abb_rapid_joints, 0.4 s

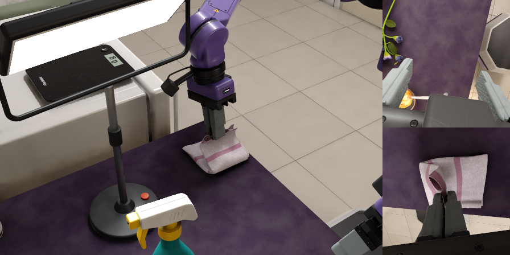R joints 85 59 92 99 68 98 2, 512 -240 831, -3 22 -98, 12 -97 -22, 7. L joints 134 35 43 88 -14 -78 -40, 551 165 956, 0 -34 -94, -100 -2 0, 94. Torso joints 644. Camera 958 355 1448, -42 -65 -63, -84 54 0
T_ROB_R: MoveAbsJ [85.4,59.1,91.8,99.4,68.4,97.5,2.4], vmax, fine, tool0;
T_ROB_R: g_MoveTo 6.8;
T_ROB_L: MoveAbsJ [134.0,35.4,42.6,88.4,-13.8,-77.7,-39.6], vmax, fine, tool0;
T_ROB_L: g_MoveTo 94.0;
Set_torso [644.0];

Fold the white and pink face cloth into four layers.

T_ROB_R: MoveAbsJ [86.0,59.4,87.9,99.6,62.4,97.8,1.6], vmax, fine, tool0;
T_ROB_R: g_MoveTo 4.9;
